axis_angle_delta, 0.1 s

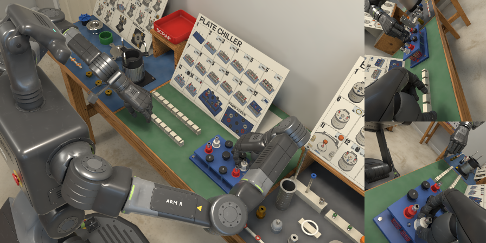R 498 -283 81, -4 1 -100, -39 92 2, 12, tips 14 33 125, 24 58 126, 6 61 125, -10 43 56, -22 42 51. L 350 70 89, 18 7 -98, -39 92 0, 23, tips 15 -20 125, 15 -74 126, 6 -43 74, -10 -40 66, -21 -39 60. Base. Camera -105 -747 1103, 41 53 -75, 79 -61 0

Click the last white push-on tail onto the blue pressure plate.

right position: 0.0 0.0 -0.4; rotation: -0.68 -0.74 0.01 0.4; gripper: 0.0; thumb: 0.3 2.2 -0.8; index: -0.2 -1.1 -0.4; middle: 0.0 -0.9 -0.4; ring: 0.0 -0.1 0.0; little: 0.1 -0.1 0.0
left position: 0.0 0.0 0.0; gripper: 2.3; thumb: 0.0 0.0 0.0; index: 0.0 0.0 0.0; middle: 0.0 0.0 0.0; ring: 0.0 0.0 0.0; little: 0.0 0.0 0.0
